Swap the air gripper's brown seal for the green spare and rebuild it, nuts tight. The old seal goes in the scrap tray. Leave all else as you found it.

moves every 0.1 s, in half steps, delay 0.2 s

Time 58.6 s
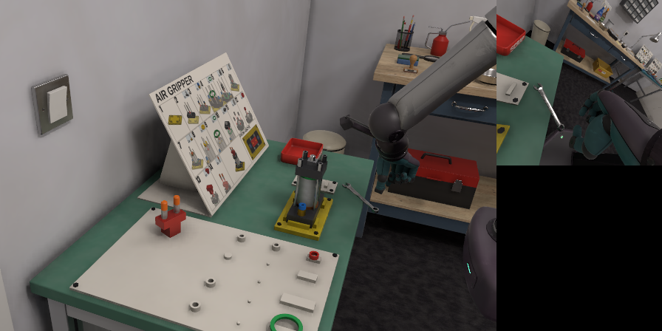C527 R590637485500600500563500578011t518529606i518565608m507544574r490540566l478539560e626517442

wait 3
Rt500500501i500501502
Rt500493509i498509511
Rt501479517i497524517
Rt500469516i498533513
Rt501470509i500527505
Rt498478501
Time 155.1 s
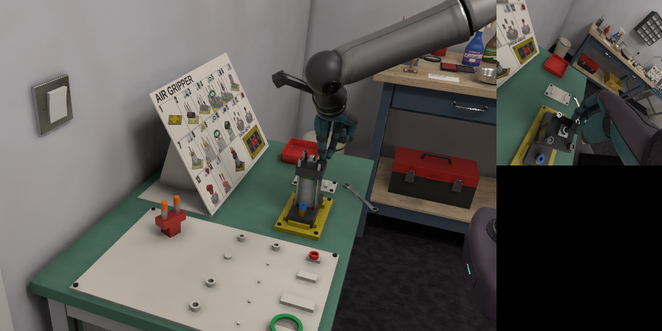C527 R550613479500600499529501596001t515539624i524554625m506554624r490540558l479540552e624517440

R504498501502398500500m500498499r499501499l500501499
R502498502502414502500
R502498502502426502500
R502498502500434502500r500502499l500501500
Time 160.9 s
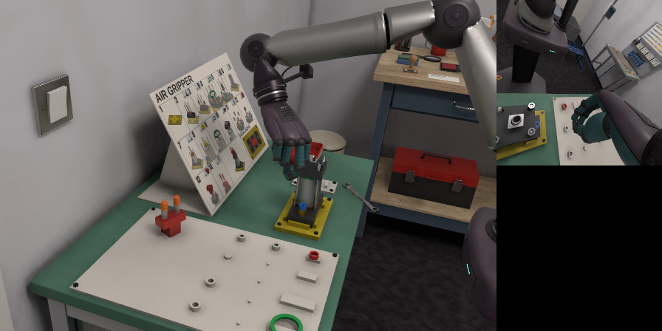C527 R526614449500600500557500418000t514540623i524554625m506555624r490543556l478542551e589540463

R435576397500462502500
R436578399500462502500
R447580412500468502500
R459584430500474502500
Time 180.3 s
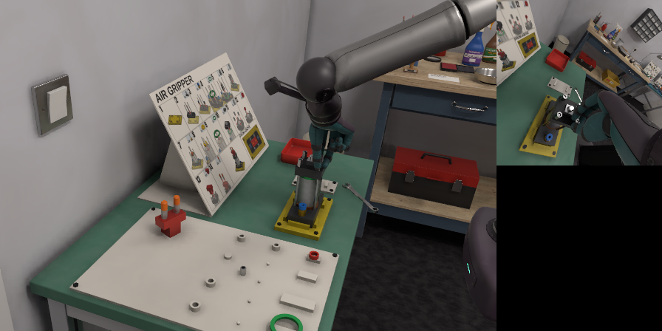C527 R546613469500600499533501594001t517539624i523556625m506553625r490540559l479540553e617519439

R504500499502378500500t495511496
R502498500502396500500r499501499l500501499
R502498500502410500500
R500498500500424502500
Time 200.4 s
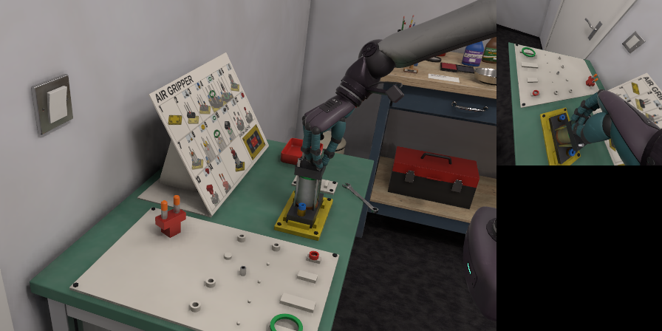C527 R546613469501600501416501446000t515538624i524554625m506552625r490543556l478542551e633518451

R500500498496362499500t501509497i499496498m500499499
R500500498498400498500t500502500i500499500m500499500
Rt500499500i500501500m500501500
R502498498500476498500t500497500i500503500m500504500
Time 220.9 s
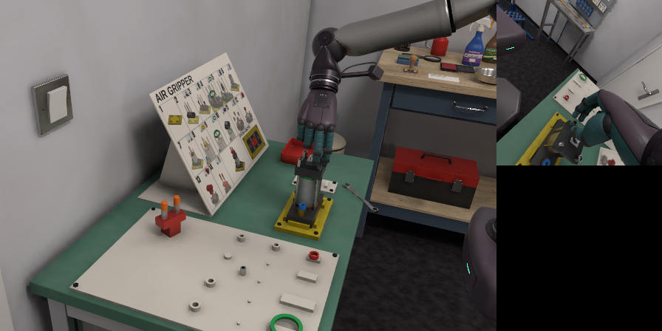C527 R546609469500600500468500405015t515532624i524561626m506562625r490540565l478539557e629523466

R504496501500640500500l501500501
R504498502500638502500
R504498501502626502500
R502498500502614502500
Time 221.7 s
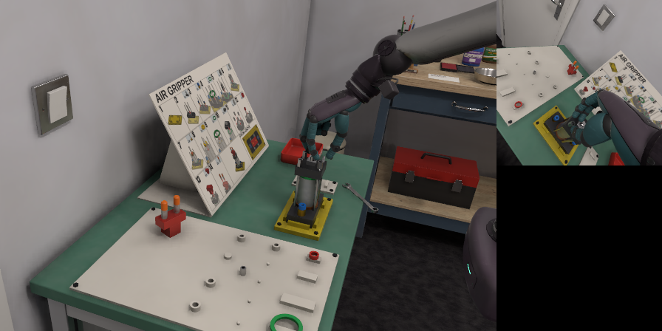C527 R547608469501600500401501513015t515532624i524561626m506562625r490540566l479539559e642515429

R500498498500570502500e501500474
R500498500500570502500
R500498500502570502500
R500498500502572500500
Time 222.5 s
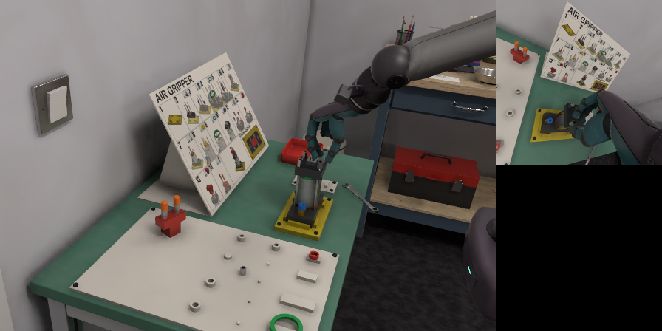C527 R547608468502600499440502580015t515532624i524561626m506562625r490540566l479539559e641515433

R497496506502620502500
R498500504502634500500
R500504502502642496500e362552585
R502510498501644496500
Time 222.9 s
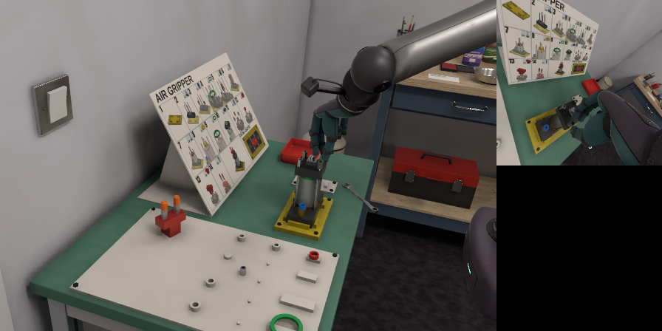C527 R546607469498600499493501600015t515532624i524561626m506562625r490540566l479539559e629518453

R502518498501642494500e379552535
R504526499501630494500e399540503
R504528499501610496500e420528480
R502520498500574498500e449516475
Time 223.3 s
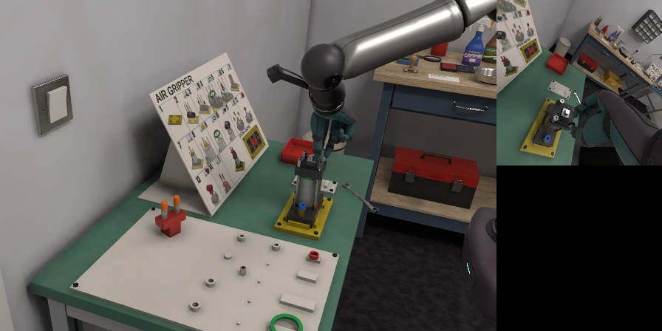C527 R546609469498600500565501576015t515532624i524561626m506562625r490540566l479539559e610526460

R502510498
hold
hold
R502500500500502500500
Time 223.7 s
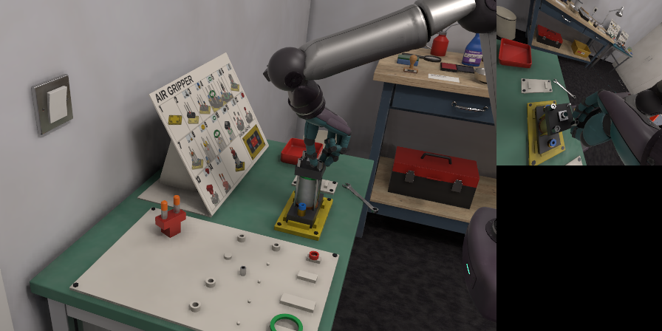C527 R546612469500600500589500545015t515532624i524561626m506562625r490540566l479539559e604528457

hold
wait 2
Rt500505500i500494500m500495500
hold
Rt500505500i500494500m500495500
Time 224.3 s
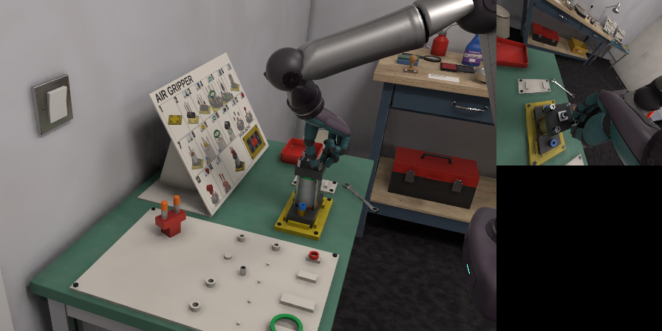C527 R546612469500600500590500543014t515532624i524561626m506562625r490540566l479539559e604528457

Rt500505500i499493500m500495500
Rt500505500i499499499m500495500
Rt500499500m500495500
Rt501504498i499495498m500499499
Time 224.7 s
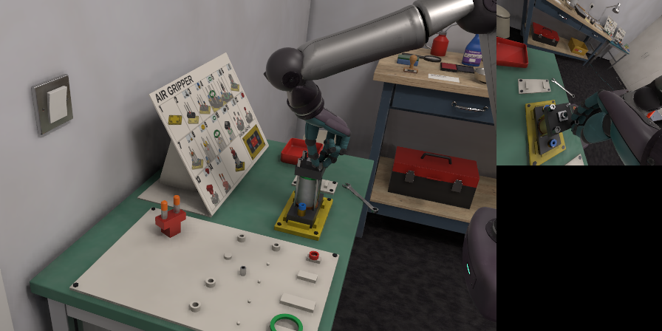C527 R546612469500600500590500543003t515537625i524555627m506556626r490540566l479539559e604528457

Rt501509496i499492498m500497497r500500498l500500499
Rt501510497r500500497l500500497
hold
R502500500500480500500r500500497
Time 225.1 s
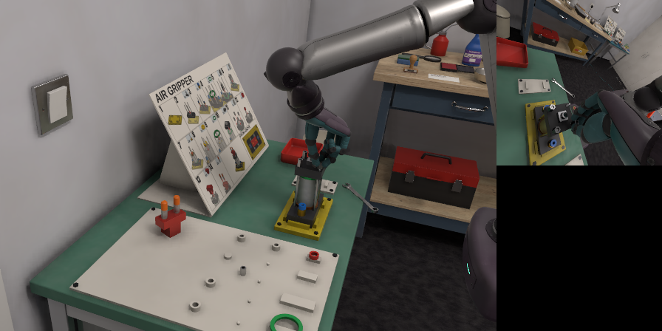C527 R546612469500600500590500544001t515538624i524553626m506554625r490540565l479539559e604528457

R502500500498438500500r500500497l501501498
R504502501498396500500l501501498
R504500501500368500500r500500497l500501498e583456468
R504500501500356500500
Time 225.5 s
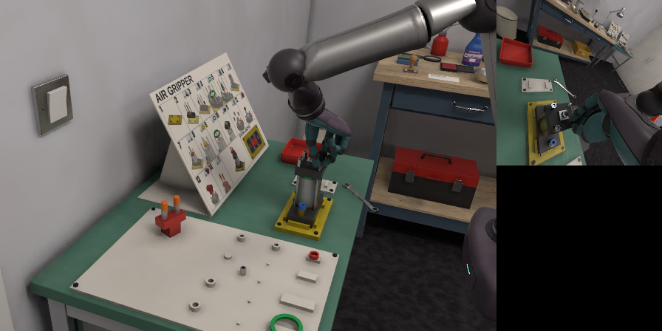C527 R546612469500600500581500559000t515539624i524553626m506555625r491540561l479540555e608525455

R504500501502352500500t501509497m499496499r500500497l500500498
R504500501502358500500t501511496m499496498r499501498l500501498
R504500501502368500500t502512496i498494498m500495498
R504500501502384500500r499501499l500501498
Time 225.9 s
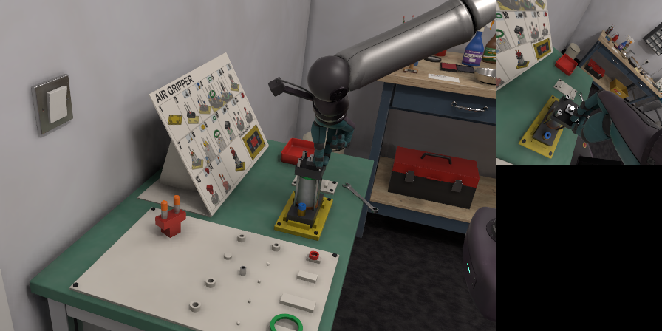C527 R546612469500600499517501599000t514538624i524552626m506554625r491540558l479540553e625518447

R504500501502400500500r500501499
R502500500502416502500
R502500502500428502500
R502500502500436502500r500501499
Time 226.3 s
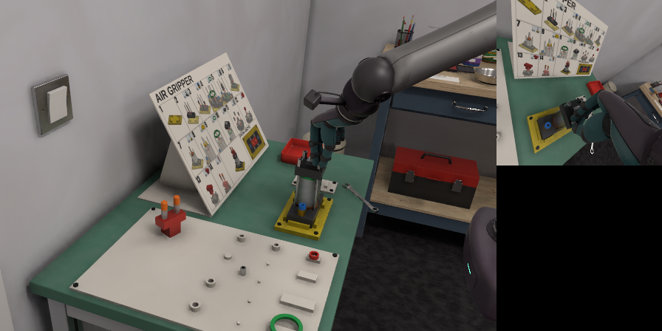C527 R547612469501600499455501589000t515539624i524553626m506554625r490541557l478542551e638515436

R502500502500440502500
R502500502500444502500
R502500502500444502500
R500500502500444502500
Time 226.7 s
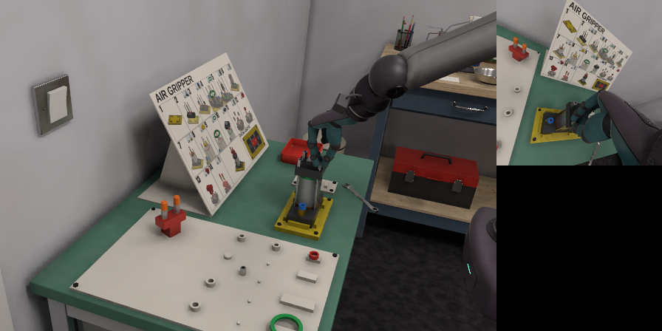C527 R547612469501600500426501567000t515539624i524553626m506554625r490542556l478542551e642515430

R499500504500444502500
R499500504500444502500
R499500504498444502500
R500500502498444502500
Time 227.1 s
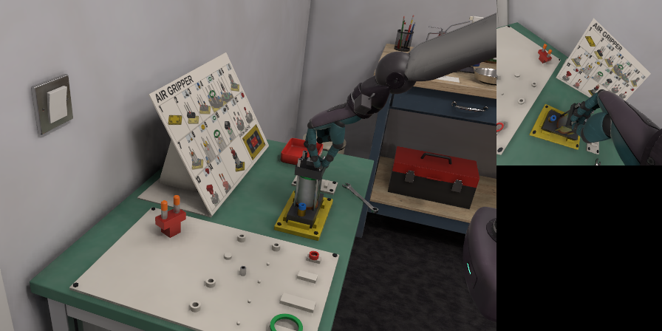C527 R547612469501600500409501542000t515539624i524553626m506554625r490542556l478542551e642515430

R498500502498444502500
R498500502498442502500
R498500502498440502500
R500500502498434502500e484506560
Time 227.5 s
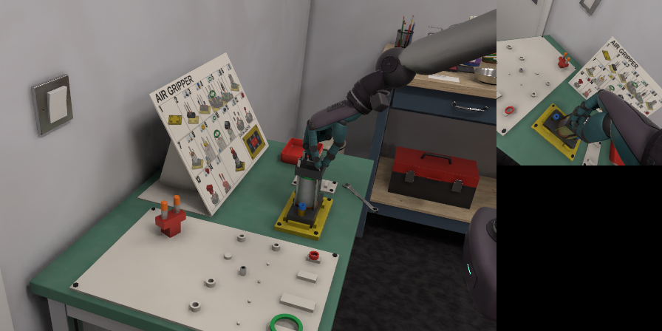C527 R547612469501600501401501512000t515539624i524553626m507554625r490542556l478542551e640515433

R500500502498426502500
R500500502498412500500
R498500500498396500500
R498500500496380499500
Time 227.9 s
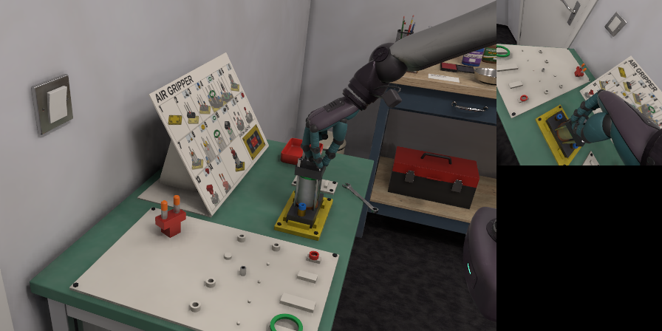C527 R547612469500600501403501476000t515539624i524553626m507554625r490542556l478542551e638516443

R498500500496364499500
R500500502496356499500
R500500502496350499500
R500500500498350500500
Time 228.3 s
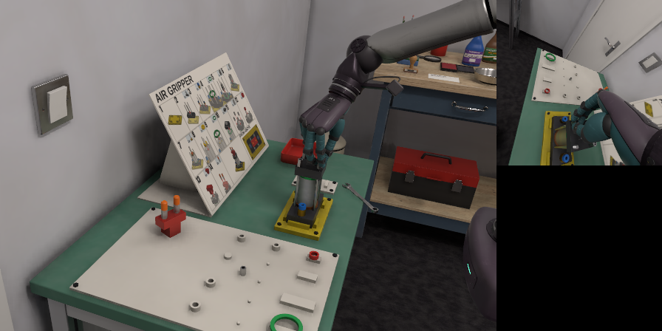C527 R547612469500600501438501421000t515539624i524553626m507554625r490542556l478542551e631522463

R500500500498348498500
R500498500498370498500
R500498500498412498500
R500496500
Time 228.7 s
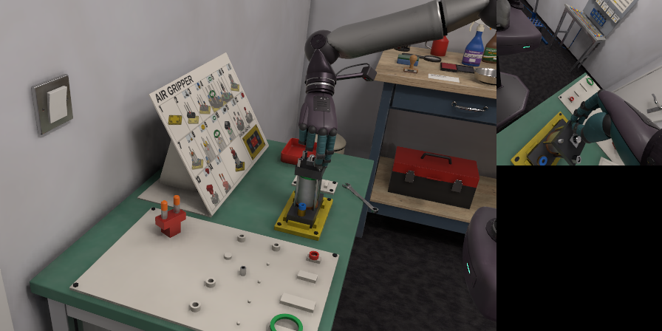C527 R546612469499600501516501401000t515539624i524553626m507554625r490542556l478542551e618532477

hold
Rt501509497i499495498m499496498r500501500
Rt501507497
hold
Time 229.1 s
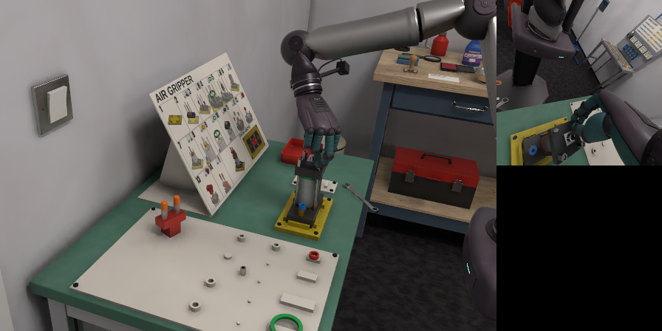C527 R546612469499600500542500409000t515539624i524553626m507554625r490542556l478542551e614535479

hold
Ri498496499m500497499
hold
hold
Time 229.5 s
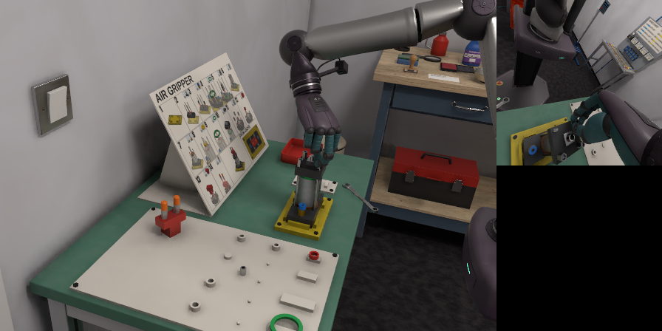C527 R546612469500600500543500410000t515539624i525553626m506554625r490543556l478542551e614535479

R502488498
R502474498
R502462498
R502460500
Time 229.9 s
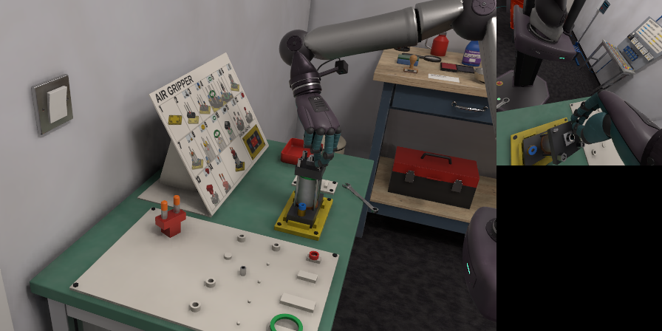C527 R546611469500600500543500410000t515539623i524554626m506555625r490543556l478542551e614535479

R502470500
hold
Rt500507499i499494498m500496498
hold
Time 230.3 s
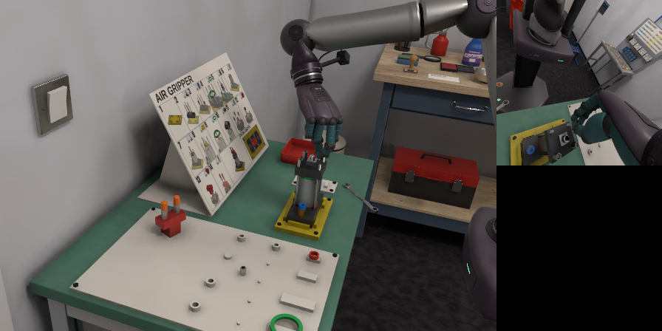C527 R546606469500600500543500409000t515539623i524554626m506555625r490543556l478542551e615534477

hold
hold
hold
R487498488
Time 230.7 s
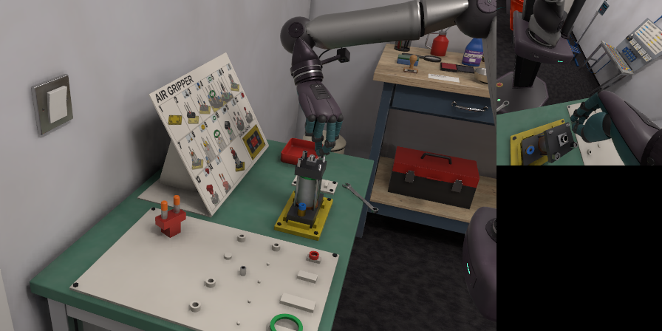C527 R546605469500600500543500410000t514539625i525552626m506554625r490543556l478542551e615534477

R471498476
R447504455
R427514438502496500500
R419530423502484500500
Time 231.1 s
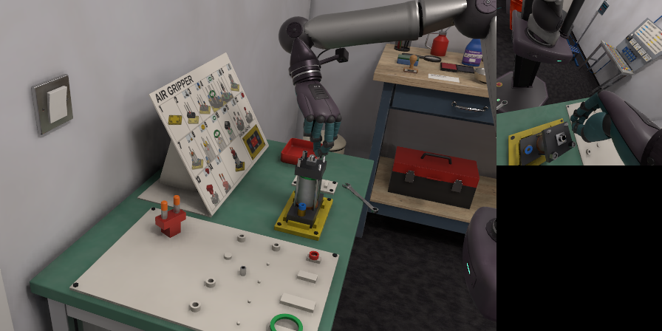C527 R543605467500600500543500410000t514539625i525552626m506554625r490543556l478542551e611535477

R418546413500472500500
R425562410500464500500
R431574408500460500500
R435580409500458500500
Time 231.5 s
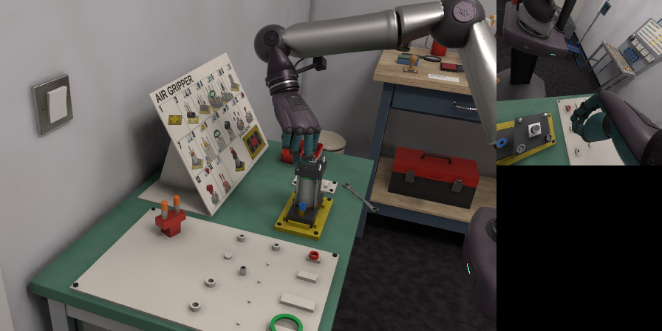C527 R530610456500600500551500414000t514539625i525552626m506554625r490543556l478542551e597543476

R435582409500458502500
R437584411500456502500
R439584413500458502500t502509497
R451586427500466502500
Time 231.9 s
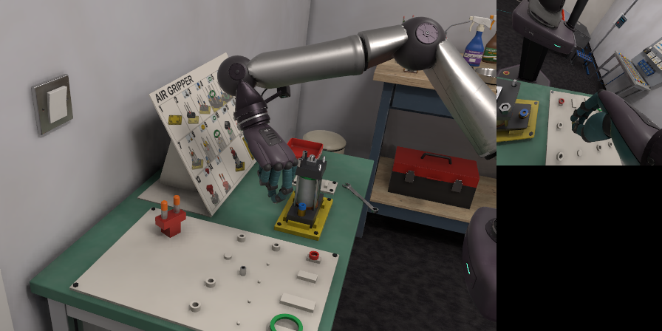C527 R519623441501600500569500428000t514539625i525552626m506554625r490543556l478542551e580554470

R465586445500474500500
R480578469
R492568485t501507497
R499550496
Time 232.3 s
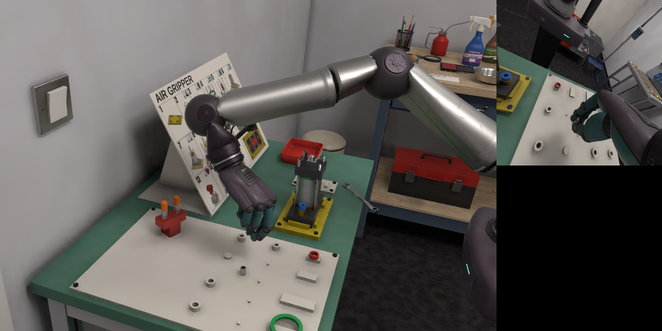C527 R511637430501600500581499442000t515539624i525553626m506554625r490543556l478542551e569566462

R502536500
R502520500500500502500
hold
hold
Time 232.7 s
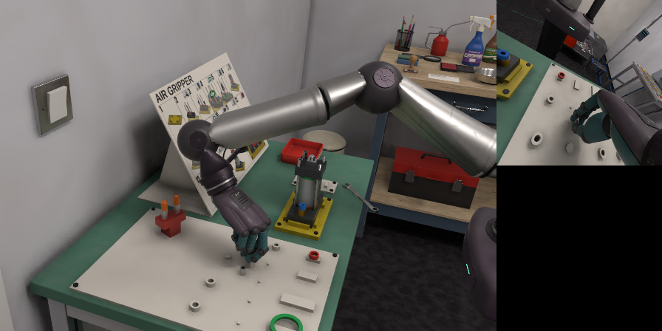C527 R510645429501600500582499443000t515539624i525552626m506554625r490543556l478542551e567569461

hold
Rt501506498i499497499m500498499
Rt500502500i499499500m500499500
Rt500499500i500501500m500501500
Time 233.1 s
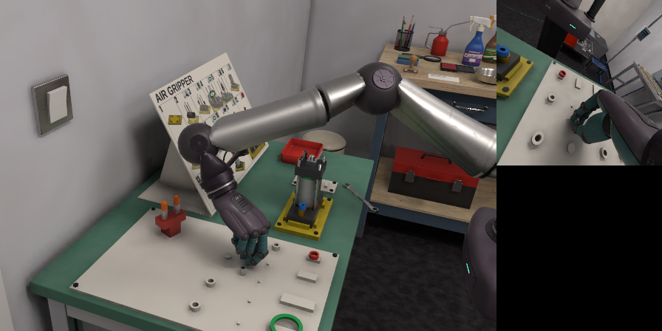C527 R510646429500600500582500443000t515539624i525552626m506554625r490543556l478542551e567569461

Rt500497500i500503500m500503500
Rt500495500i500505500m500506500
Rt501490500i501515500m500511500r500498503l500499504
Rt501493500i499513499r500497504l500499503
